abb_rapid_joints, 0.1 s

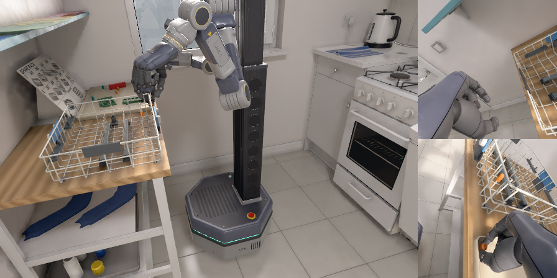R joints 8 -9 4 106 36 -85 -73, 345 -153 845, 0 0 -100, 48 88 0, 1, tips 14 35 124, 16 59 125, 7 44 67, -10 41 60, -21 40 54. L joints 91 28 -36 128 45 -102 -7, 344 421 1097, 17 0 -98, -95 -26 -17, 17, tips 15 -24 124, 15 -69 125, 6 -43 75, -10 -41 66, -21 -40 59. Torso joints 673. Base. Camera 339 1111 1328, -19 -85 -50, -97 25 -6
T_ROB_R: MoveAbsJ [8.3,-9.3,3.8,105.5,36.0,-85.2,-72.9], vmax, fine, tool0;
T_ROB_R: g_MoveTo 1.0;
T_ROB_R: Set_thumb [14.3,35.2,124.2];
T_ROB_R: Set_index [15.7,58.6,125.4];
T_ROB_R: Set_middle [6.6,43.9,67.2];
T_ROB_R: Set_ring [-9.7,41.1,60.0];
T_ROB_R: Set_little [-21.1,40.1,54.0];
T_ROB_L: MoveAbsJ [91.1,27.8,-35.6,128.0,45.3,-102.2,-7.4], vmax, fine, tool0;
T_ROB_L: g_MoveTo 17.0;
T_ROB_L: Set_thumb [15.0,-24.2,124.1];
T_ROB_L: Set_index [15.1,-69.1,125.0];
T_ROB_L: Set_middle [5.9,-43.3,74.5];
T_ROB_L: Set_ring [-10.0,-40.6,66.3];
T_ROB_L: Set_little [-21.0,-39.5,59.5];
Set_torso [672.5];
Set_base [0.0,0.0,0.0];

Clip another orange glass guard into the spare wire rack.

T_ROB_R: MoveAbsJ [8.4,-9.1,3.9,106.1,36.0,-85.9,-72.6], vmax, fine, tool0;
T_ROB_R: g_MoveTo 0.0;
T_ROB_R: Set_thumb [15.4,38.1,123.7];
T_ROB_R: Set_index [15.7,54.9,124.3];
T_ROB_R: Set_middle [6.6,43.9,67.6];
T_ROB_R: Set_ring [-9.7,41.2,59.8];
T_ROB_R: Set_little [-21.0,40.2,54.0];
T_ROB_L: Set_thumb [14.8,-24.1,123.9];
T_ROB_L: Set_middle [5.9,-44.1,75.3];
T_ROB_L: Set_little [-20.9,-39.5,59.5];
Set_base [0.1,-0.1,0.0];
